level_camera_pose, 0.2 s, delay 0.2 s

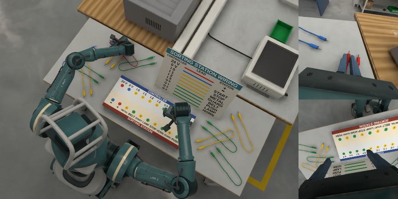R 139 1272 272, 0 100 0, -87 0 49, 110. L -211 1473 800, -52 65 55, 73 0 69, 11. Base. Camera 1511, 1 96 28, 100 -1 0
R535818318500600500413500549110 L447868450448565555573500569011 B500500500

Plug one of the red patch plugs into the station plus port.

L449857445452574546569500572000
